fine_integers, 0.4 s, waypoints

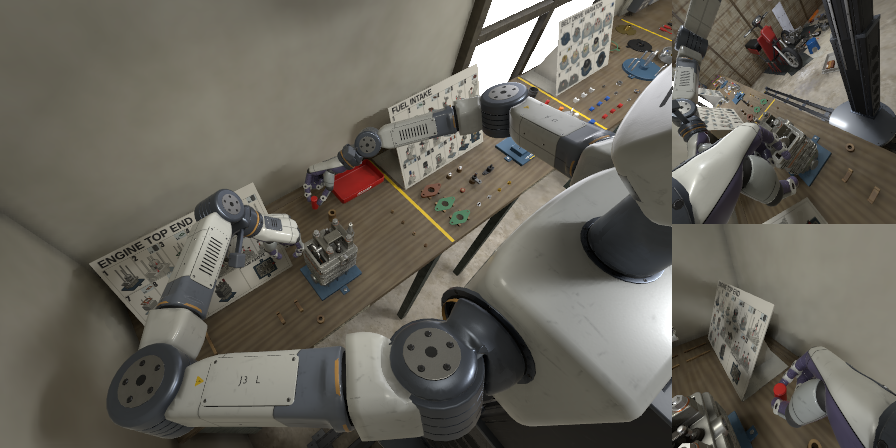R 591 66 190, -31 52 -79, 85 52 0, 7, tips 15 31 124, 15 62 125, 7 44 64, -10 42 58, -21 41 53. L 465 227 230, 0 0 -100, 37 93 0, 13, tips 16 -26 124, 21 -67 126, 6 -43 74, -9 -40 66, -22 -40 60. Base. Camera 88 344 950, 44 -31 -84, -58 -82 0
59111,6611,18988,-12417,-22153,-4277,668,1534,3123,12406,1543,6168,12529,696,4413,6420,-975,4166,5812,-2135,4052,5276,46464,22711,23041,-5912,-30824,-15,1347,1562,-2636,12440,2081,-6653,12552,643,-4314,7391,-949,-3978,6621,-2170,-3953,5968,0,0,0

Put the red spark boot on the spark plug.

55731,4858,23962,-10452,-22883,-3631,0,1620,3855,12224,1639,5487,12338,688,4413,6410,-990,4114,5870,-2106,4055,5266,47052,22677,22935,-4156,-31178,-65,1331,1537,-2561,12440,2046,-6590,12472,642,-4313,7381,-953,-3986,6620,-2162,-3948,5967,-1,2,1
